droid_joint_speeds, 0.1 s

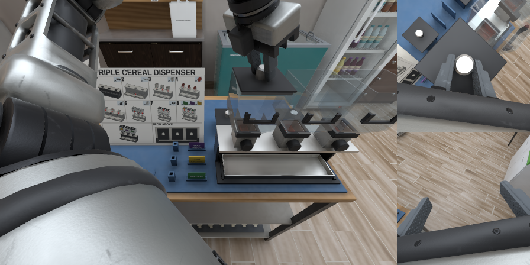R joints 124 76 -81 131 -114 102 -136, 414 -356 462, 77 -36 -53, -18 -92 36, 110. L joints 126 58 -95 124 96 -82 -128, 416 184 372, 49 -12 -86, -26 -97 -1, 29. Torso joints 486. Base. Head 45 46. Camera 97 57 511, 49 49 -72, 71 -71 0

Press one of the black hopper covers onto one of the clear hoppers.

[-0.01, -0.01, 0.00, -0.01, -0.01, 0.00, 0.00, 0.00, -0.02, 0.00, -0.01, 0.00, -0.02, 0.01, 0.00, 0.83, 0.000, 0.000, 0.000, 0.00, 0.00, 0.00]
